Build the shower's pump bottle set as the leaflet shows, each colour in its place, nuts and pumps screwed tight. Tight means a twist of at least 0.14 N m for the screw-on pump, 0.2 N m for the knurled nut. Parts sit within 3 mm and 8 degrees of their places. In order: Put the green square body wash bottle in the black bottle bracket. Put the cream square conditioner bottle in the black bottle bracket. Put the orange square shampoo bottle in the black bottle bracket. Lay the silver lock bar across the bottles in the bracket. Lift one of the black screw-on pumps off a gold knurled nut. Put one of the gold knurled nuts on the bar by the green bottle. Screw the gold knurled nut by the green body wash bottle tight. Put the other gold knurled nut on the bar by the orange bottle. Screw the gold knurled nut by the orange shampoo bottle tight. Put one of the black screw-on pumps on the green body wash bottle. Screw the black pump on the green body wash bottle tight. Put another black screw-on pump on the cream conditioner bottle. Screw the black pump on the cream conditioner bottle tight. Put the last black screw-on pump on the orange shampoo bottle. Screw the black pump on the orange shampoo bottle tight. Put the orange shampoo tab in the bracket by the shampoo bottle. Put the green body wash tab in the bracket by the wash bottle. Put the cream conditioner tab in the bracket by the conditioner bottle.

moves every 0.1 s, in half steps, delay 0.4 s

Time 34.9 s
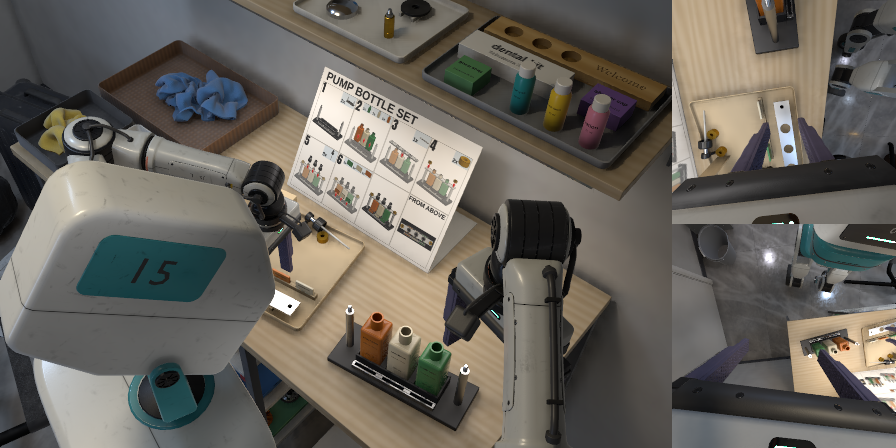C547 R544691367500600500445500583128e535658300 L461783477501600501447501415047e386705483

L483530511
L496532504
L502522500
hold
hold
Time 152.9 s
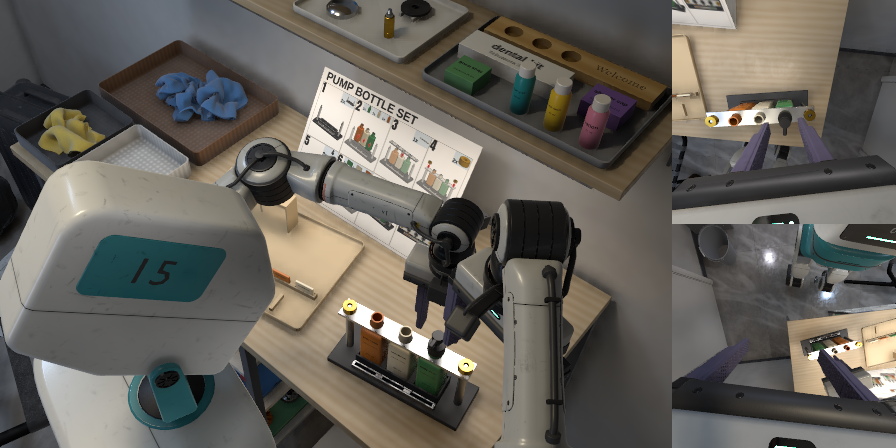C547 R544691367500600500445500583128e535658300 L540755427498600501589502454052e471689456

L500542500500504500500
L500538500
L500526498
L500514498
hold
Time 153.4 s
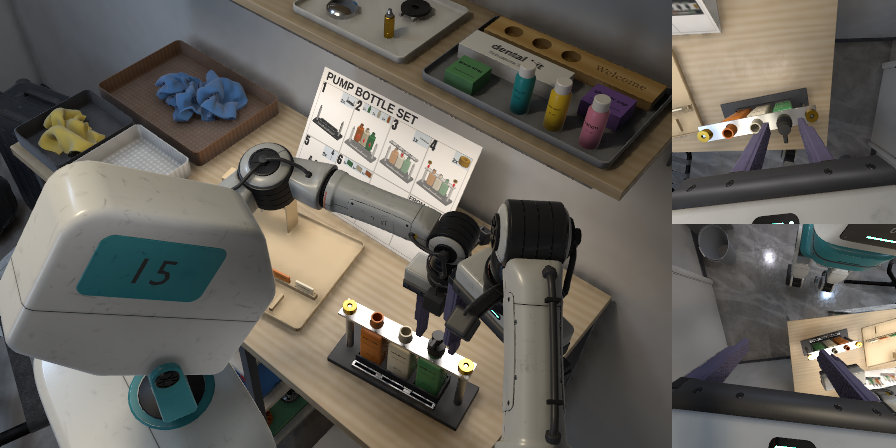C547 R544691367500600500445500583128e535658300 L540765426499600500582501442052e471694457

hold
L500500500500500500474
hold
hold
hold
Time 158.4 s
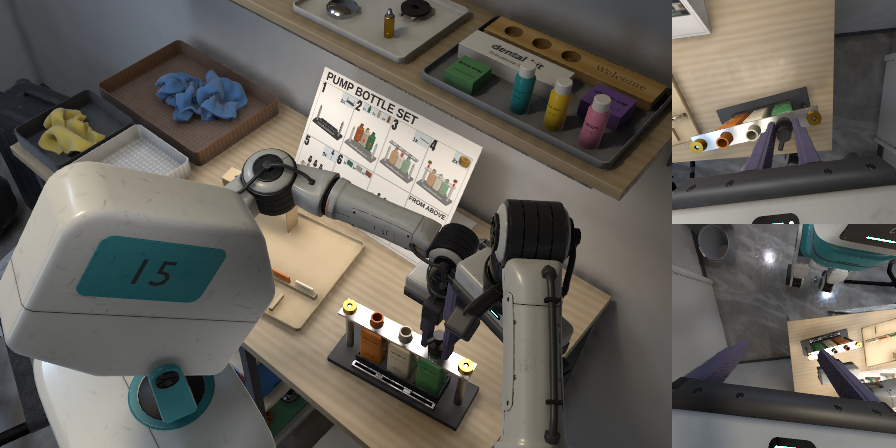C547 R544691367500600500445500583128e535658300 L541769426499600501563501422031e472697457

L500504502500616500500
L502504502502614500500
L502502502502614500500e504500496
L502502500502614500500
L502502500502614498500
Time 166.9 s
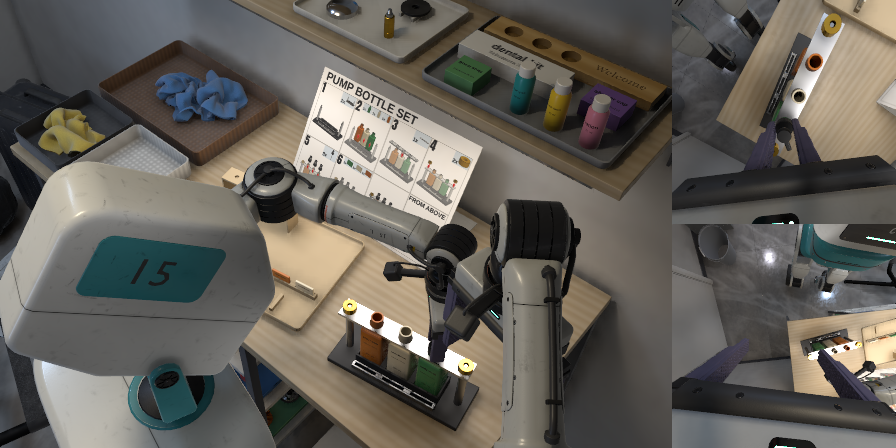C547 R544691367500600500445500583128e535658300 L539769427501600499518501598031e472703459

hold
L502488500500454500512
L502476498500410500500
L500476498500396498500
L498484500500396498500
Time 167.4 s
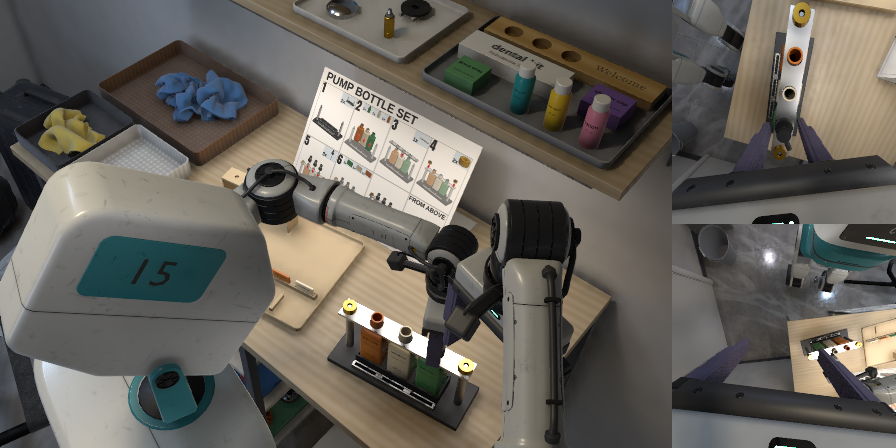C547 R544691367500600500445500583128e535658300 L539769427500600499527501596050e472703458

L498494502500396500500
L500498502500394500500
L500500500500394500500
L498500500500396500500
L498500500500396500500e496486500
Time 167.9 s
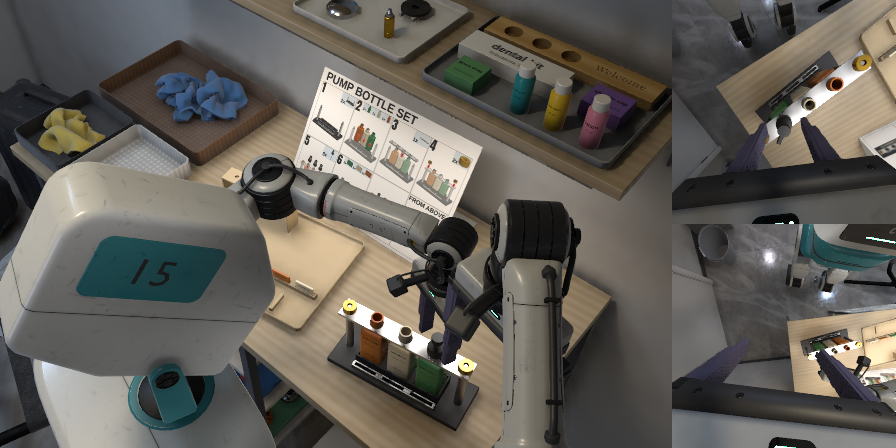C547 R544691367500600500445500583128e535658300 L539765426502600499445502584062e471700459

L500500500498396500500
L500500500498396500500
L500500500500394500500
L500506498500394500500
L500512498500396498484
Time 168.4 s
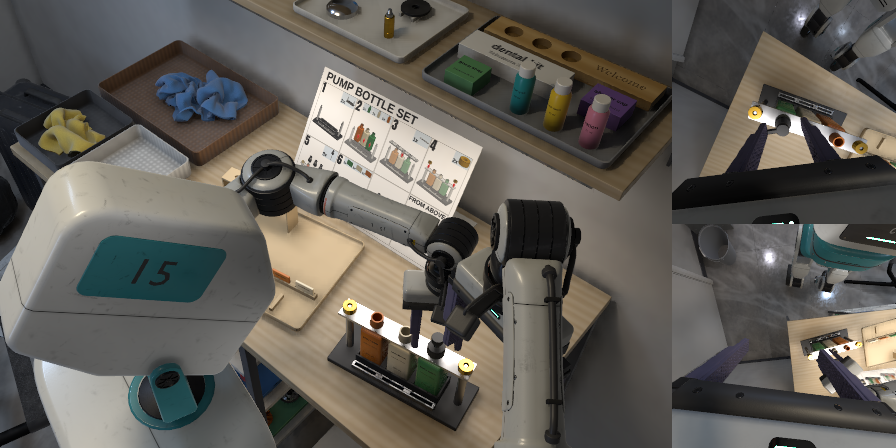C547 R544691367500600500445500583128e535658300 L539765426501600501401501488062e471697458

L500522500500396498500
L500524500500402500464
L500516498500440500500
L500506500500480500500
L500500500
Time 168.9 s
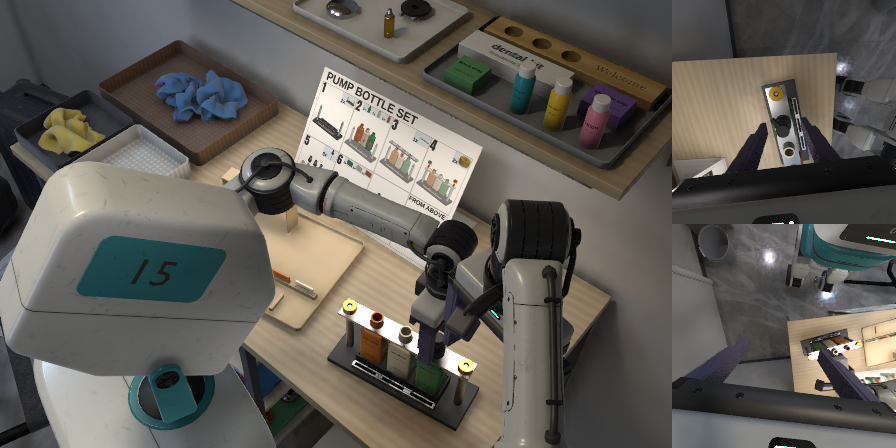C547 R544691367500600500445500583128e535658300 L539767425501600502458502409062e471697458

hold
hold
L500500500500508500493
L500500500500546500504
L500500500500586500500
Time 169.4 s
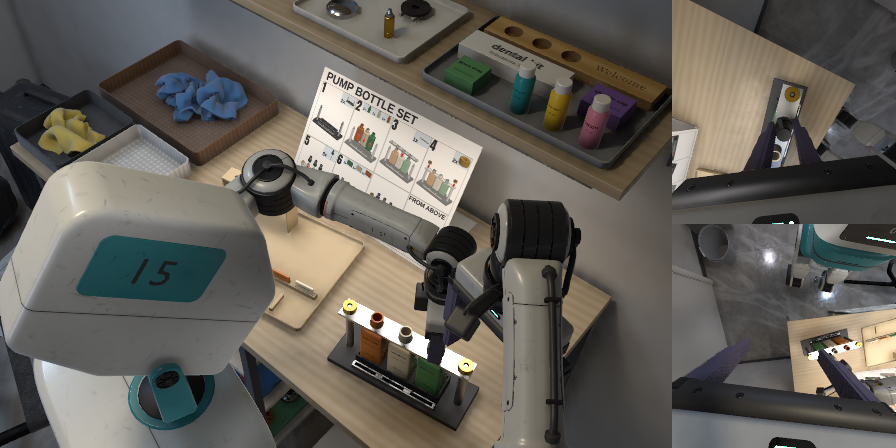C547 R544691367500600500445500583128e535658300 L540770425500600502485502401031e471697458

L500500500500602500500
L502502500500604500500
L502502500500604500500
L502502500500604500500
L500502500500606500500
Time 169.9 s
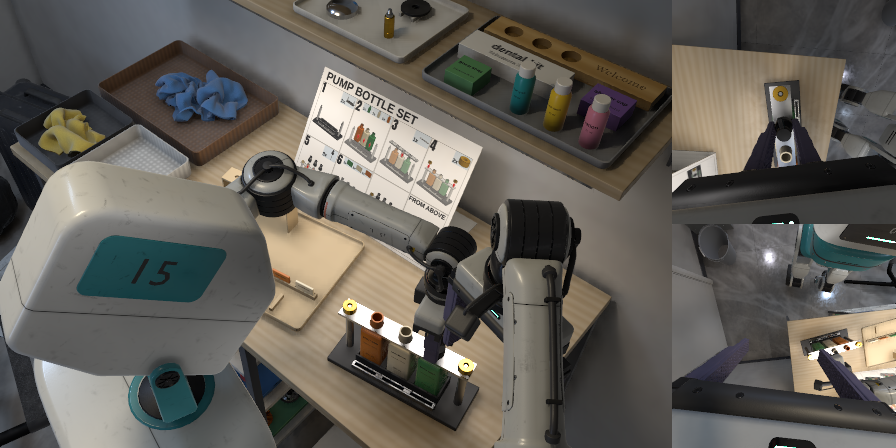C547 R544691367500600500445500583128e535658300 L539770425501600502435502424031e471699458

L500502500500606500500e500498500
L500502500500604500500
L498500500500604500500
L498500500500606500500
L498500500502600502500
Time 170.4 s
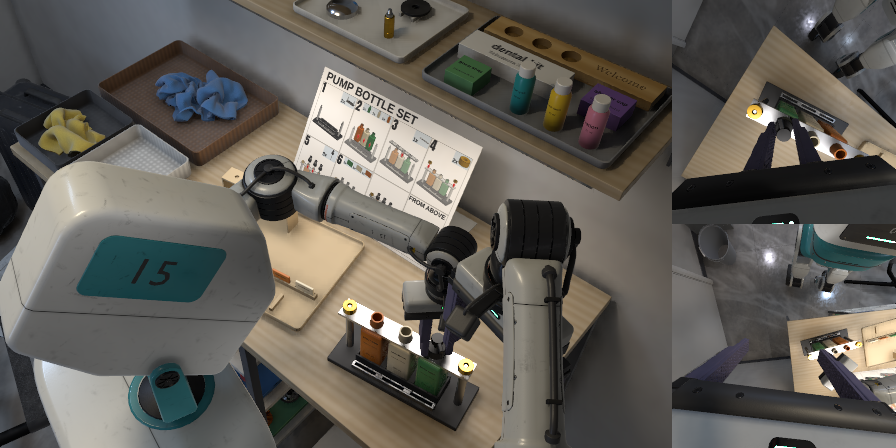C547 R544691367500600500445500583128e535658300 L539770426502600501401502515031e472700458

L498500500502562502500
hold
hold
hold
L500500500500502500515
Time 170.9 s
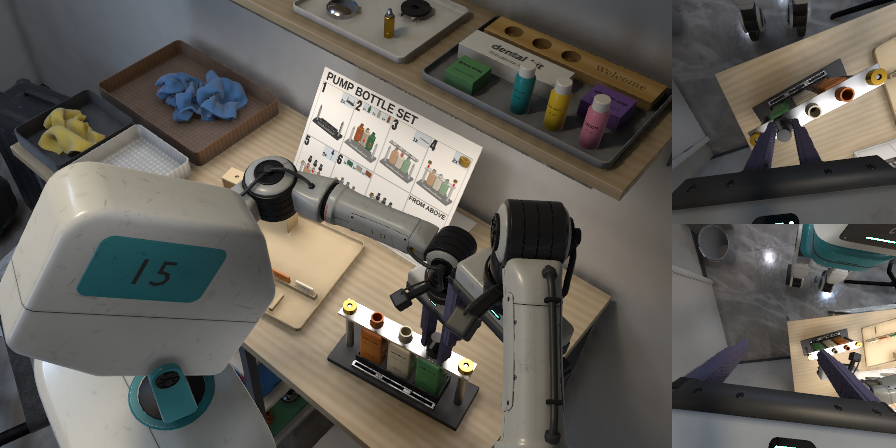C547 R544691367500600500445500583128e535658300 L539770427501600500444501583031e472702459

hold
hold
hold
hold
L500500500500502500500
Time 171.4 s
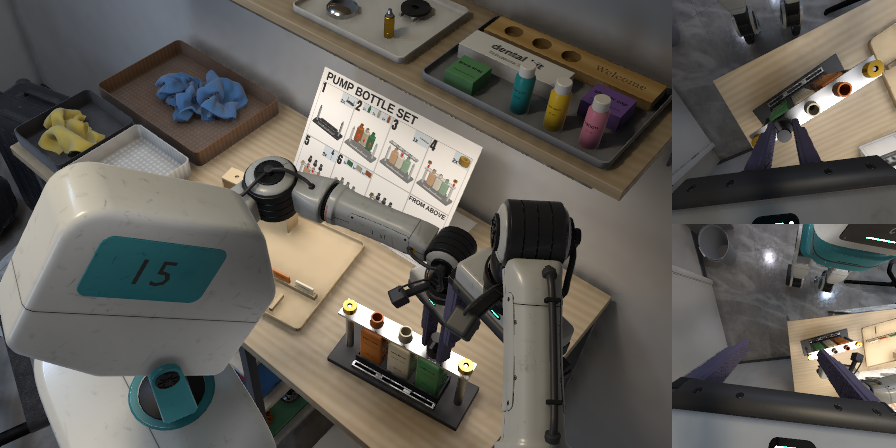C547 R544691367500600500445500583128e534658301 L539770427501600499447501585031e472702459

hold
hold
L500454504
L498410510500496500500
L479408519502478500500
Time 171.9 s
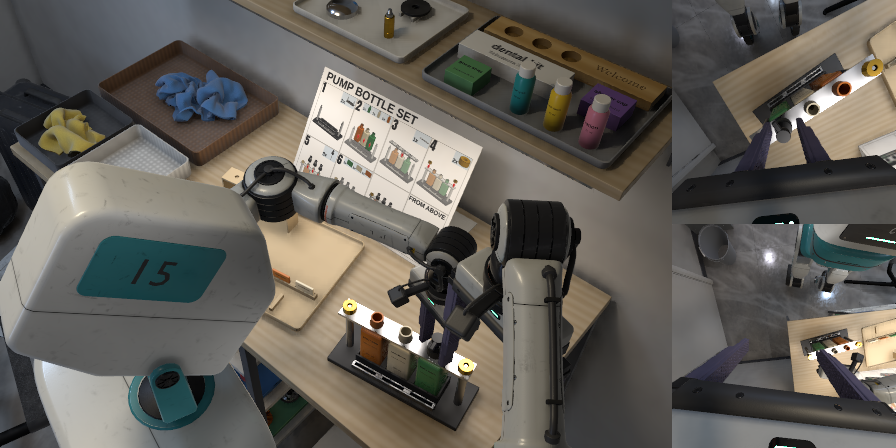C547 R544691367500600500445500583128e534658301 L539770427501600500448501585046e472702459

L461432528502454502500
L450466540502428502500
L444498547502408502500
L437516551504400502500
L433522553504398504500e444492541
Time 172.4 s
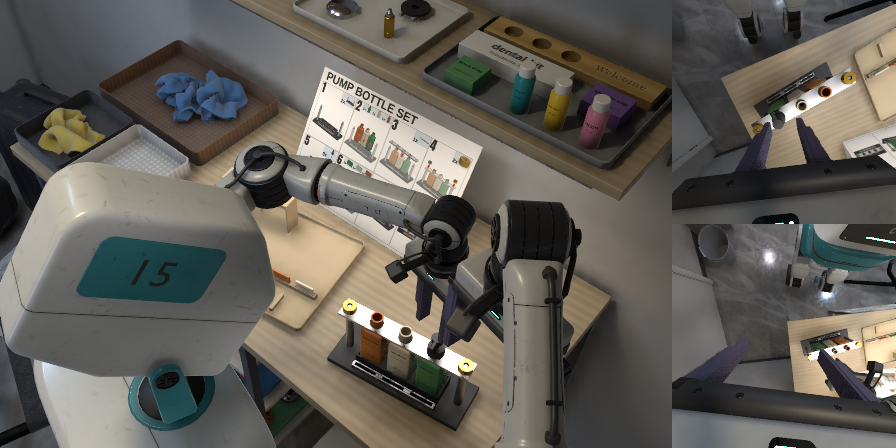C547 R544691367500600500445500583128e535658300 L534752430501600501433500575046e467693461

L429526555504398502500
L427526555506398502500
L427526557508398502500
L431526559508400500500
L433522559510400500500
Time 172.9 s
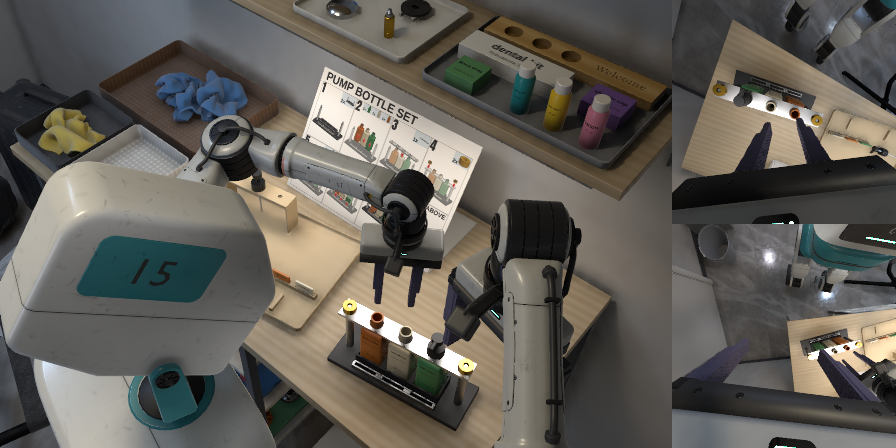C547 R544691367500600500445500583128e535658300 L517755444498600504401498490046e451691474

L431520557510398500506e437500521
L429522557510398498500e431500519
L429524557512400497500
L429524561512400499500
L427524563512400499500
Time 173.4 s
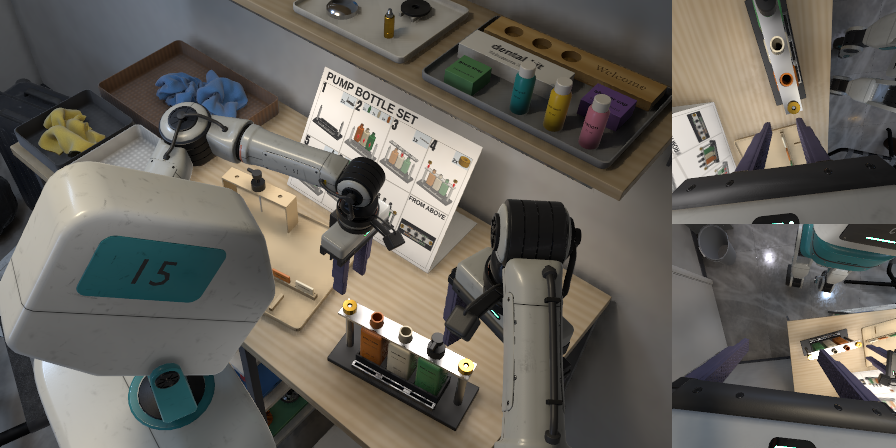C547 R544691367500600500445500583128e535658300 L498762460492599507453503412046e433692483

L427524563514400497500
L429524561516400497500
L429524561516400497500e434514499
L427524561516400495500e434514495
L431522557518402495500
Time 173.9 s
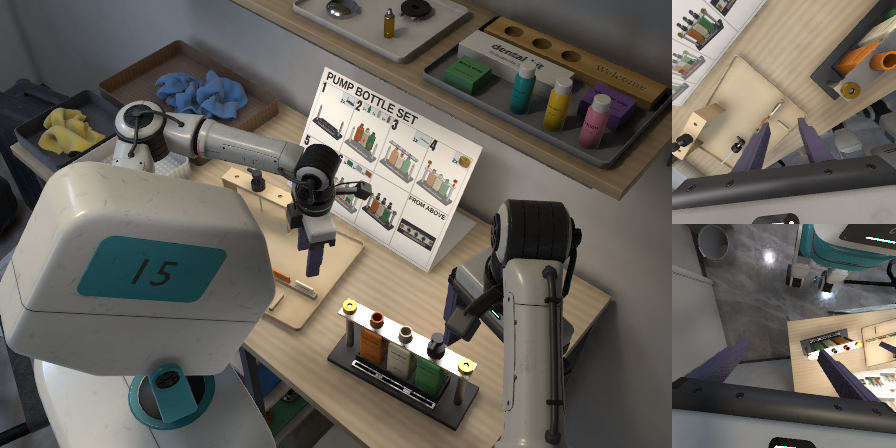C547 R544691367500600500445500583128e535659300 L479769478488599509547514413052e412697487

L431522555518402495500
L433520555518402493500
L433520553520402493500
L437520551520406495500
L444520549518416495500
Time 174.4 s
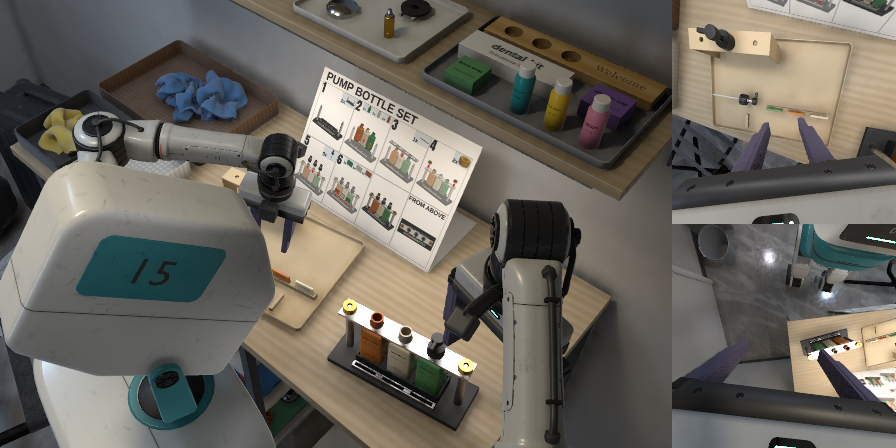C547 R544691367500600500445500583128e535658300 L461775493484598510597518482052e397701486

L454518538514434495500
L467516526512450495500
L479512515508468498500
L488508507504484500500
L492510506504490500500
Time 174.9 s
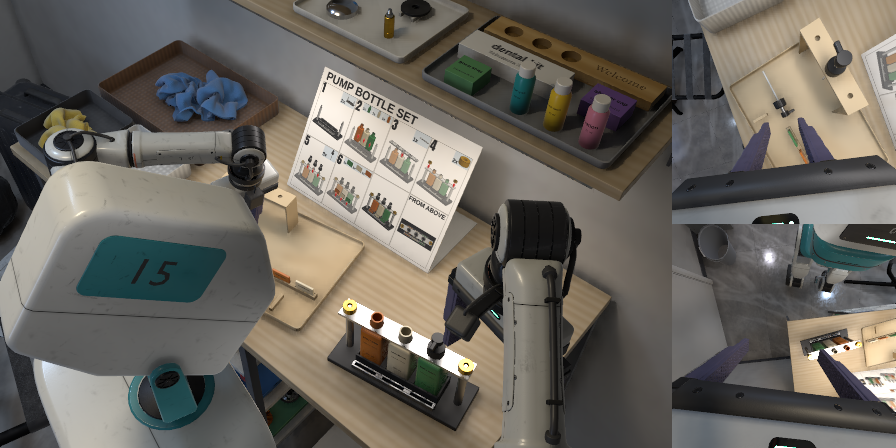C547 R544691367500600500445500583128e535658300 L444780508481597512575507565052e384707483

L492518506502492498500
L494526506
L494530506
L498522504
L498510502
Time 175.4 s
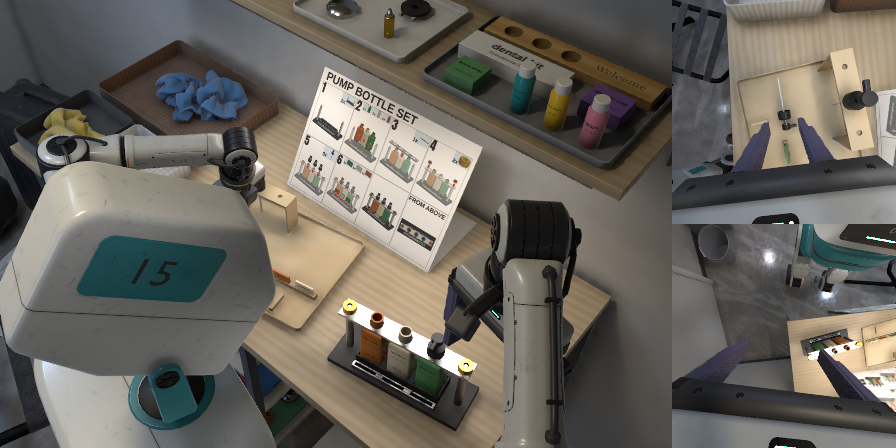C547 R544691367500600500445500583128e535658300 L439784512480597513558501582052e380709481

hold
hold
hold
hold
hold
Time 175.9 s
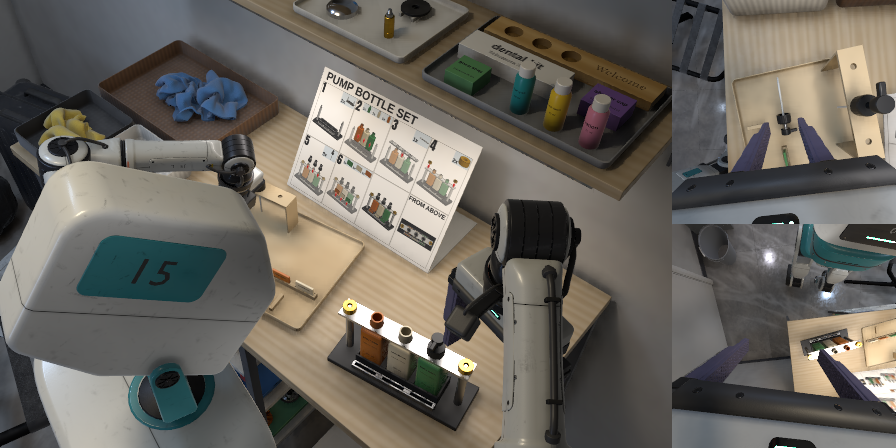C547 R544691367500600500445500583128e535658300 L437789513480597512557501582052e380710481

L496522506496498504500
L490544510490496506500
L486556507e518500505
L486554505e510500502
L490536504500500500500
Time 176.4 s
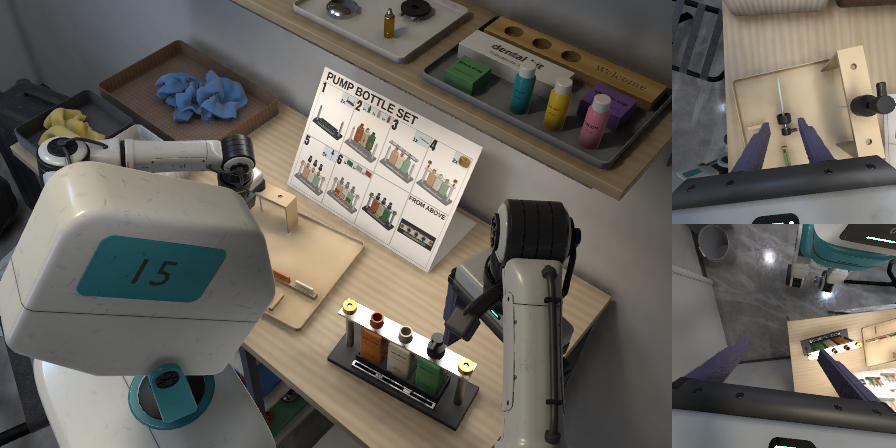C547 R544691367500600500445500583128e535658300 L437791513479597511557503582052e381710482

L496516502
hold
hold
L500500500500500500474
hold
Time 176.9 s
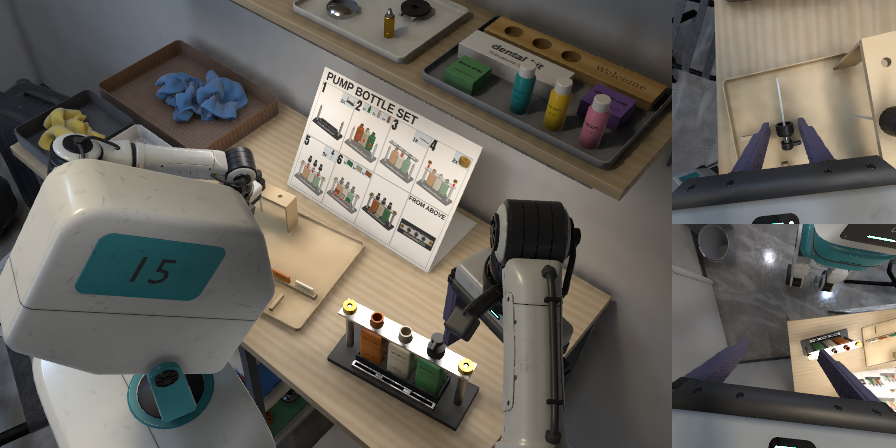C547 R544691367500600500445500583128e535658300 L434802515477597507556507583052e384710483

hold
hold
hold
hold
L502500500502500500493
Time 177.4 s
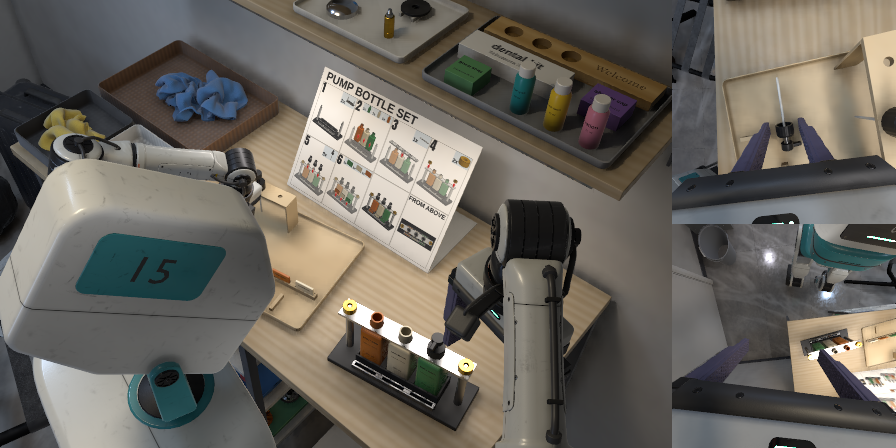C547 R544691367500600500445500583128e535658300 L434803515477597507556507583031e384710483

L500500500500500500504
L500500500
L500500500500500500500
hold
hold
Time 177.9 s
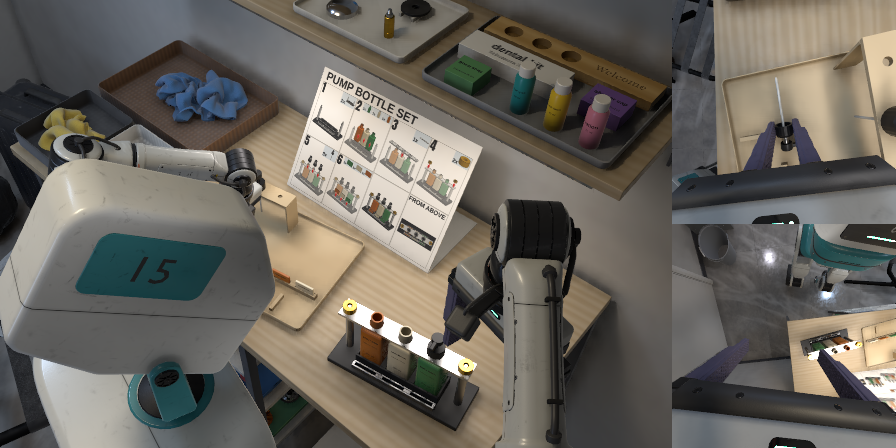C547 R544691367500600500445500583128e535658300 L434803515477597507556507583031e384710483

hold
L510466494500512498500
L527436487502528496500
L551442476504554496500
L576460470506580496500
